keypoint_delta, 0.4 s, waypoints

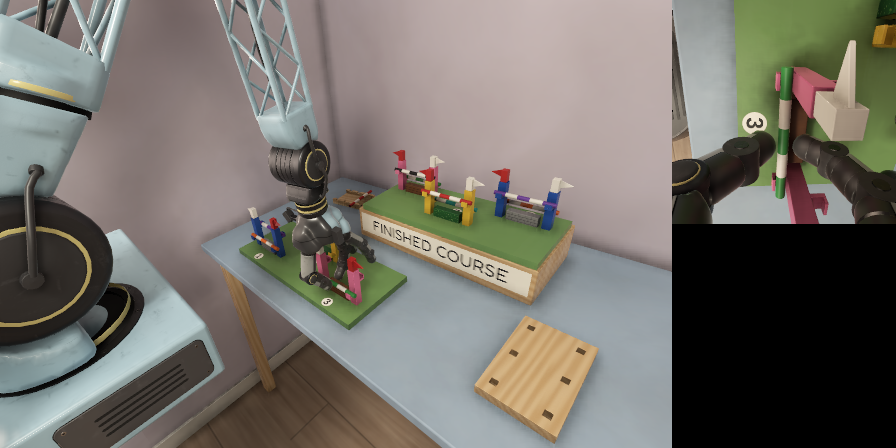R -65 470 592, 8 99 8, 71 -11 69, 14, tips 0 -19 176, 30 98 175, 0 18 178, -30 97 175. Base. Camera 544, -6 50 87, 99 12 0

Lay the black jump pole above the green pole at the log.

R499416504498501498504500504t500499500i500525483m500500500r500524484
